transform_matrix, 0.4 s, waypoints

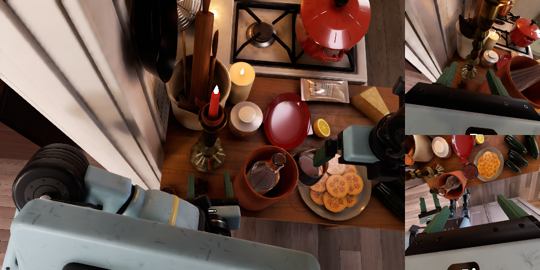R 393 -303 1341, 0 0 -100, 0 -100 0, 110. L 380 -65 1141, 83 9 -55, 11 -99 0, 67. Camera 237 -47 1923, 30 1 -95, 8 -100 2
right matrix: 1.000 0.000 -0.001 0.393 0.000 -1.000 0.000 -0.303 -0.001 0.000 -1.000 1.341; gripper: 0.110
left matrix: 0.542 0.115 0.832 0.380 0.064 -0.993 0.095 -0.065 0.838 0.002 -0.546 1.141; gripper: 0.067

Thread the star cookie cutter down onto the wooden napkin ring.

right matrix: 1.000 0.000 0.000 0.393 0.000 -1.000 0.000 -0.303 0.000 0.000 -1.000 1.341
left matrix: 0.570 0.062 0.819 0.359 0.037 -0.998 0.050 -0.050 0.821 0.002 -0.571 0.978
